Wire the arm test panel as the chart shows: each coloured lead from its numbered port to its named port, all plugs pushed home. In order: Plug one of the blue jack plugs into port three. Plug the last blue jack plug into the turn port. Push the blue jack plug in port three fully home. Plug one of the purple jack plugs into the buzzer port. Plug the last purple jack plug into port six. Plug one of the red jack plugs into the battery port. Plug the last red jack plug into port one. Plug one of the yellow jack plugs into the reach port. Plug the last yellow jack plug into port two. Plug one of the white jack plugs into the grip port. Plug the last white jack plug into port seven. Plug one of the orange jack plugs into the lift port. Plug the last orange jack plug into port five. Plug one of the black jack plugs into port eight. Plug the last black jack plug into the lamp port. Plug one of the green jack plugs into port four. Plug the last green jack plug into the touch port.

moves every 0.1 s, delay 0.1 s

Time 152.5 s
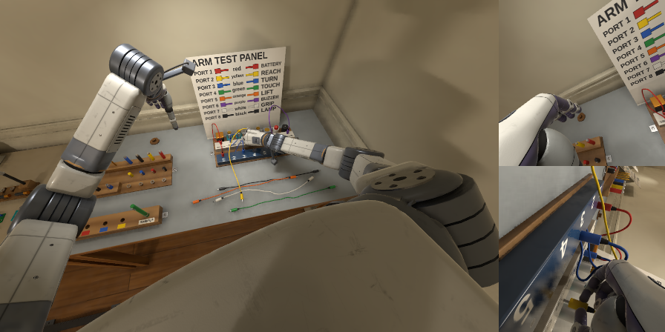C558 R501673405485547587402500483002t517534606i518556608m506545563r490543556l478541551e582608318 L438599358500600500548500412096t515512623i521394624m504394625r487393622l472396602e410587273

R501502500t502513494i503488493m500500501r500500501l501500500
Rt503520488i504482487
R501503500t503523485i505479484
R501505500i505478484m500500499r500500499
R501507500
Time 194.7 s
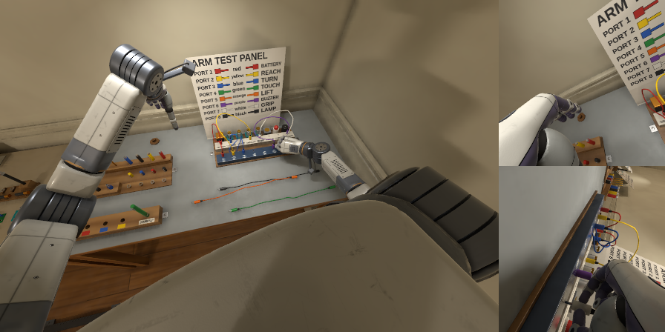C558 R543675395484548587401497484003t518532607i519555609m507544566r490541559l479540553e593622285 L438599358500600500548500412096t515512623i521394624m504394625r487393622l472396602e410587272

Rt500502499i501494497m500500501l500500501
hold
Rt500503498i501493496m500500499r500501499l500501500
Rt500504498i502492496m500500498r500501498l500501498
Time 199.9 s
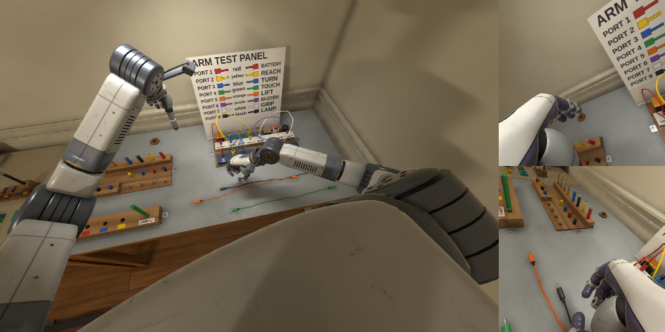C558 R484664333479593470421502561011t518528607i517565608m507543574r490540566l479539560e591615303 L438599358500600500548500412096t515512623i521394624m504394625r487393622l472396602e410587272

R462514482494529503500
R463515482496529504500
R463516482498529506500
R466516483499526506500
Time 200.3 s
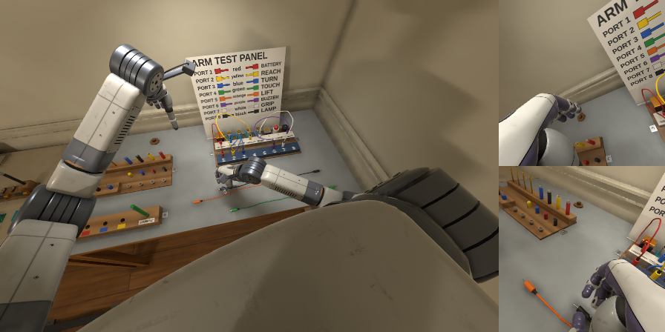C558 R468670326463589475450503587011t518528607i517565608m507543574r490540566l479539560e576630285 L438599358500600500548500412096t515512623i521394624m504394625r487393622l472396602e410587272

R471515485500522506500
R477513489501517505500e471512462
R483510492501512504500e482505479
R490506496501507502500e491502492
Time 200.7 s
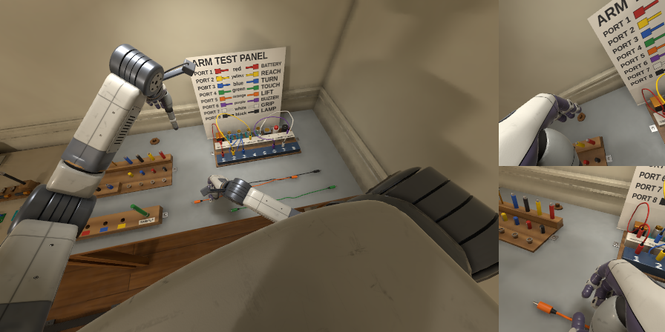C558 R458674322451586486473501596011t518528607i517565608m507543574r490540566l479539560e564636269 L438599358500600500548500412096t515512623i521394624m504394625r487393622l472396602e410587273

R497503498
hold
hold
hold
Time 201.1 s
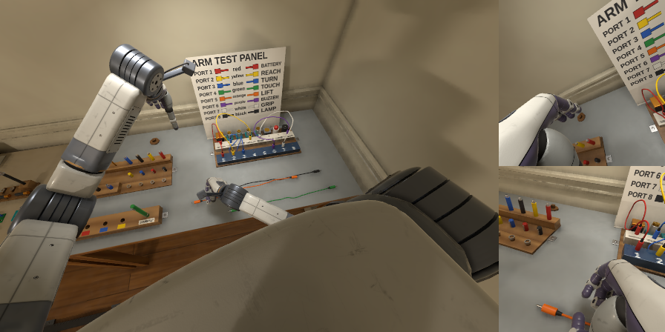C558 R457675321450586487475500597011t518528607i517565608m507543574r490540566l479539560e563636268 L438599358500600500548500412096t515512623i521394624m504394625r487393622l472396602e410587272

R494503499e496500503
R488506497500501500500e492501505
R481510495e487501507
R478514494500501500500e484501508
R478517494500501500500e483500509
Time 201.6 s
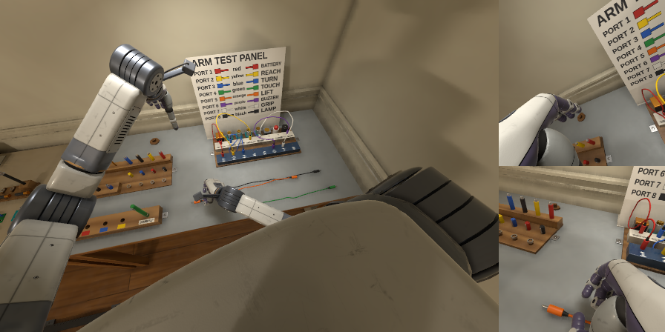C558 R452678319450586488476500597011t518528607i517565608m507543574r490540566l479539560e559637270 L438599358500600500548500412096t515512623i521394624m504394625r487393622l472396602e410587272

R481519495e484501505
R487519497500501500500e487501501
R493517499
R498514499
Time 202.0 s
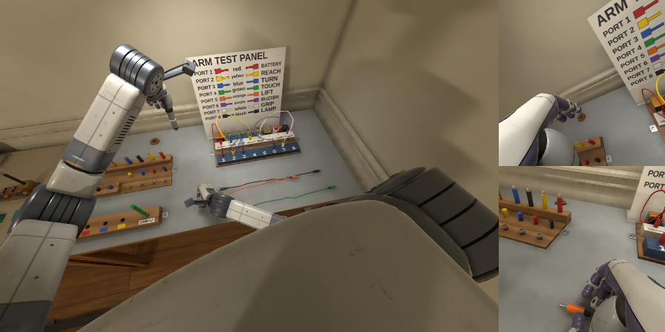C558 R445685318450586488478500597011t518528607i517565608m507543574r490540566l479539560e553637271 L438599358500600500548500412096t515512623i521394624m504394625r487393622l472396602e410587272

R499510500
R500506500
R500502500
hold
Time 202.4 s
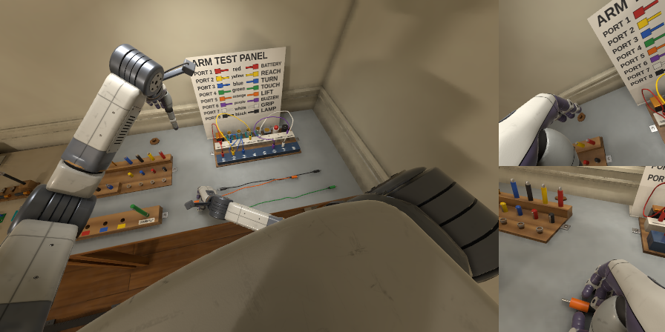C558 R445689318450586489478500597011t518528607i517565608m507543574r490540566l479539560e552637271 L438599358500600500548500412096t515512623i521394624m504394625r487393622l472396602e410587272

Ri500501500
hold
hold
Rt499500500
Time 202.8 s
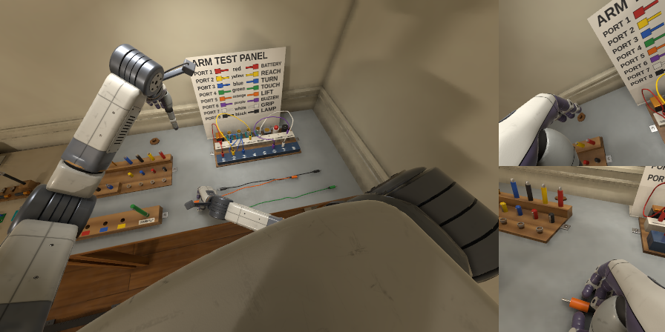C558 R445689318450586489478500597011t518528606i518565608m507543574r490540566l479539560e553637271 L438599358500600500548500412096t515512623i521394624m504394625r487393622l472396602e410587272

hold
hold
hold
hold
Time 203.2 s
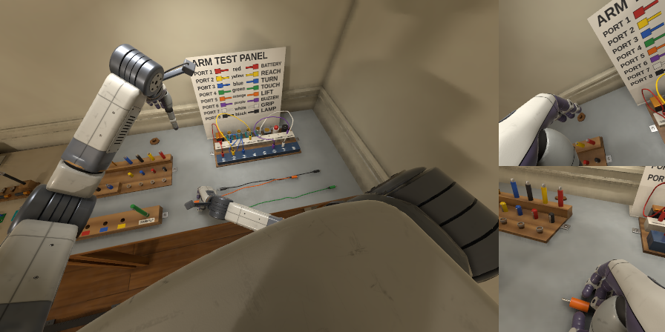C558 R445689318450586488478500597011t518528606i518566608m507543574r490540566l479539560e553637271 L438599358500600500548500412096t515512623i521394624m504394625r487393622l472396602e410587272

Rt499505500i500495500
Rt500505500
Ri501495500
Ri501495500
R500499500i501495500
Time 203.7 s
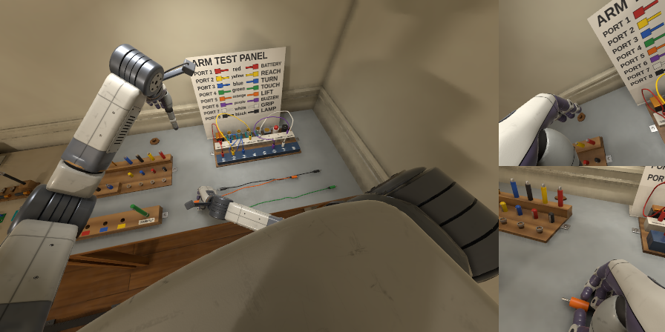C558 R445689318450586488478500597004t518533606i518560608m507543574r490540566l479539560e553637271 L438599358500600500548500412096t515512623i521394624m504394625r487393622l472396602e410587272

R500493500t499502500i500495500
R501486500501499499500t500500499i500499499
R502479501503497495500t500502498i500498498m500500498r500500498l500500498
R505472502506495491500t500501498i500499498m500500497r500500497
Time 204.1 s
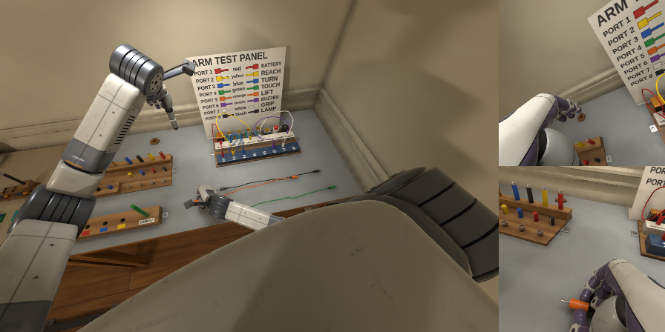C558 R446684318453587489476499597003t518533606i518557608m507543574r490540566l479539559e554637272 L438599358500600500548500412096t515512623i521394624m504394625r487393622l472396602e410587272

R508465504509492486500t500503499i500497499m500500497r500500497l501500497
R512460507512490484500m500500497r500500497e504496524
R516455510513488483500t501503499i501496499m500500497r500500497l500500498e506494530
R521453512512487483500t501504498i501496498m500500497r500500497l500500498e508492533
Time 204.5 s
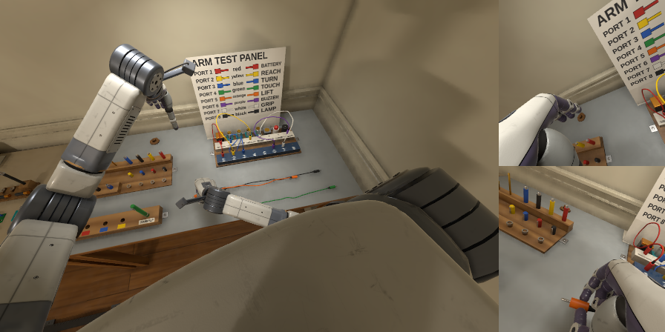C558 R451669320472596499463490593002t518534606i518557608m507543570r490540562l479539556e555635280 L438599358500600500548500412096t515512623i521394624m504394625r487393622l472396602e410587272

R524453514512487483500i501495497m500500497r500500497l500501498e509490534
R526455517512486484500t500505498m500500497r500500497l501501498
R527458521512485484500i501494497m500500497l500501498
R528461526512485485500m500500497r500501498l500501498
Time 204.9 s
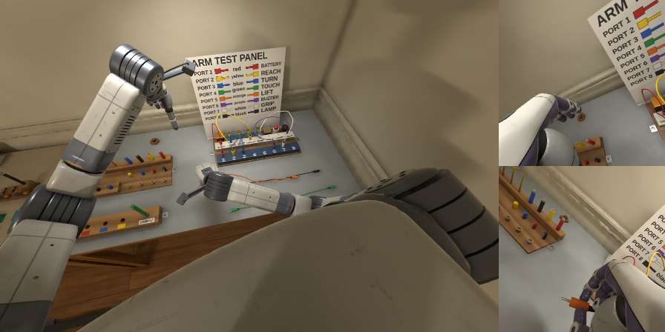C558 R461652327492599512444485582001t518534606i519557607m507543566r490540558l479540553e559631293 L438599358500600500548500412096t515512623i521394624m504394625r487393622l472396602e410587272

R528466532512485486500t500506497m500501498
R526472537512484487500t501505498i501495498m500501498l500501499
R525477542513484487500t500503499i500496499m500501499r499501499l500501499
R523484544513484488500t500502499i500497499m500500501r499501500l500501500e528470533
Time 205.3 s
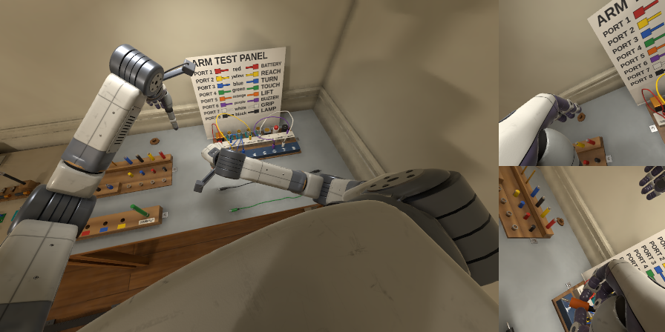C558 R472640342505596529426484565002t518534606i518557608m507544563r490541557l478541552e568622308 L438599358500600500548500412096t515512623i521394624m504394625r487393622l472396602e410587272

R522491547513483489500m500500502r500501501l500500501
R521498548513483490500i501496498
R520505549514483491500t501504498i501495497
R519510549514483492500
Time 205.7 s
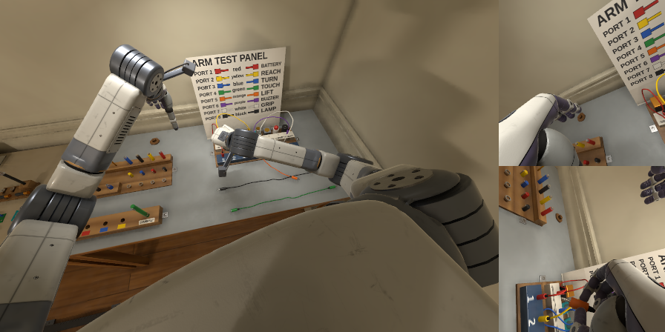C558 R480638362509587548411486543002t518534606i519557608m507544565r490542558l478541553e579611317 L438599358500600500548500412096t515512623i521394624m504394625r487393622l472396602e410587272

R517514548515483492500t501505498i501494497m500500499r499500499l501500499
R515518548515483493500t500506498r499501498
R514523547516482494500i501494497m500501498l500500499
R513527545516483495500t500506497
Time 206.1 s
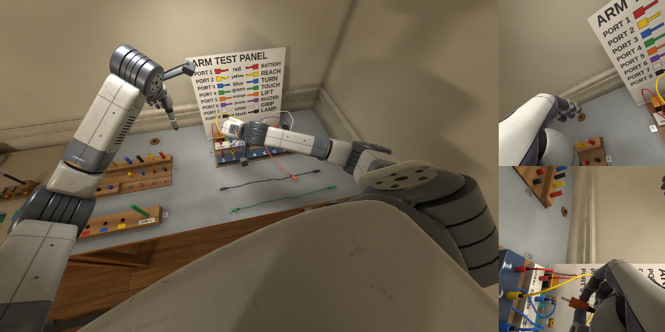C558 R486644382504574567402489518002t518534606i518557608m507545564r490543556l478542552e586603321 L438599358500600500548500412096t515512623i521394624m504394625r487393622l472396602e410587272

R511532542517483495500
R506533538516484496500
R503531531515486497500
R500527523513488498500
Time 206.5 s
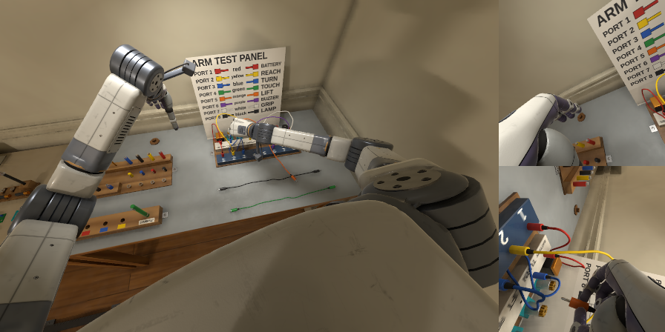C558 R488656398492558581400493495002t518534606i518557608m507545563r489543556l478541551e584603322 L438599358500600500548500412096t515512623i521394624m504394625r487393622l472396602e409587272

R500522515510491498500
R499515509506494499500t501504499i501495498
Rt500502499i500497498m500499501
R500502501501499500500m500499502r500499502l501500501
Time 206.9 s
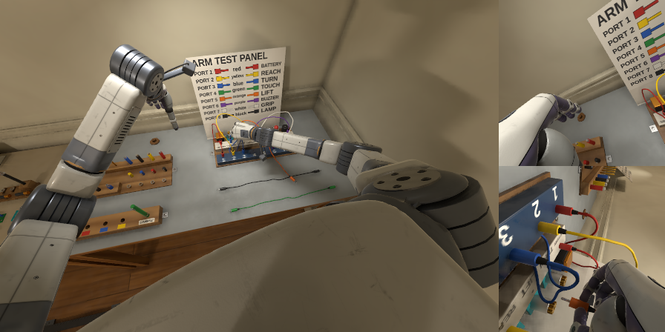C558 R488662403485550585401496485002t518534606i518557608m507545563r489543556l478541551e580606321 L438599358500600500548500412096t515512623i521394624m504394625r487393622l472396602e410587272

Rm500499503l501499502
Rr500499502
hold
R503500500
R508500500500500499500
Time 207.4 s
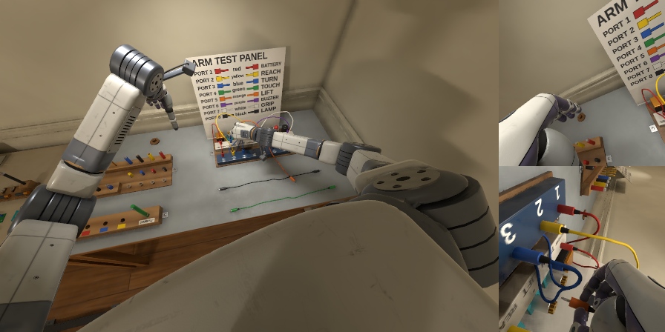C558 R488662403485550585401496485002t518534606i518557608m507544566r490542559l478540553e580606321 L438599358500600500548500412096t515512623i521394624m504394625r487393622l472396602e410587272

R511502500500499498500
R511507499499499498500
R508512500499499498500
R504515500
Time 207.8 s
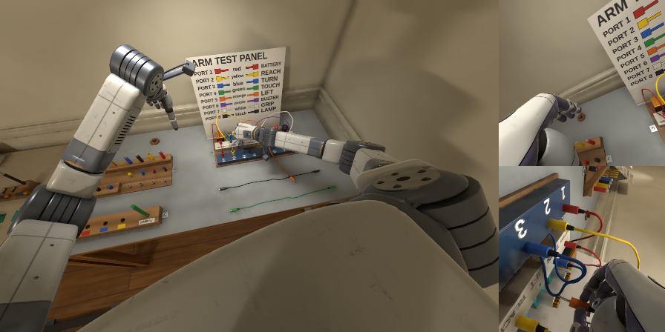C558 R492664403485551585401498484002t518534606i518557608m507544566r490542559l478540553e582605321 L438599358500600500548500412096t515512623i521394624m504394625r487393622l472396602e409587272

R501515500
R500514499
R499510500
R498508501
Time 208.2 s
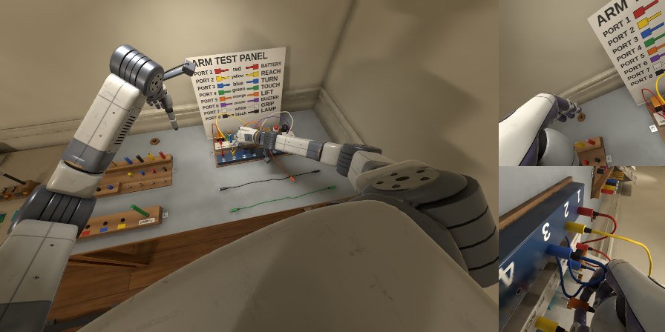C558 R493669403485551585401499483002t518534606i518557608m507544566r490542559l478540553e580608320 L438599358500600500548500412096t515512623i521394624m504394625r487393622l472396602e410587272

R496507501
R494505502
R492503502i501496499m500500501r500500501
R491502501
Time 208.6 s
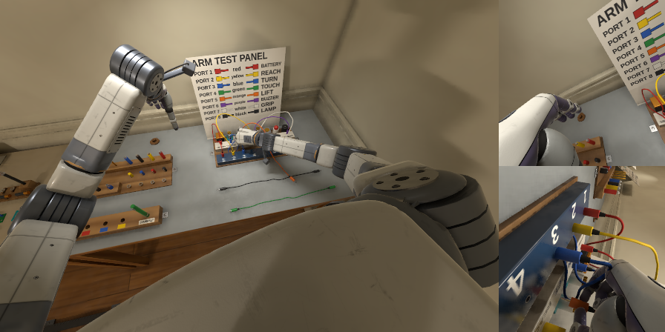C558 R491672404485551585401499484002t518534606i518557608m507544566r490542559l478540553e576609320 L438599358500600500548500412096t515512623i521394624m504394625r487393622l472396602e410587272

R492501500
R494500500t500503499
hold
R499500500
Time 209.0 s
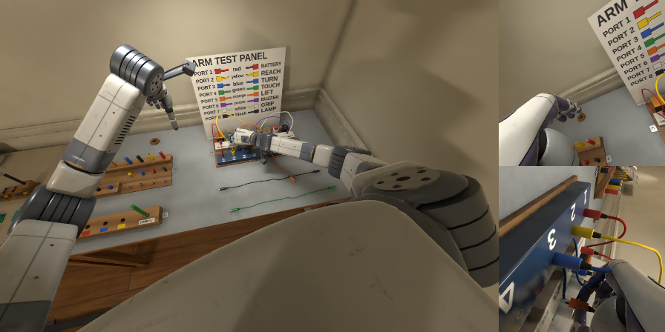C558 R488672404485551585401499483002t518534606i519557608m507544567r490542559l478540553e574609321 L438599358500600500548500412096t515512623i521394624m504394625r487393622l472396602e410587272

R501502500
R501504500
R501505499
R501505498
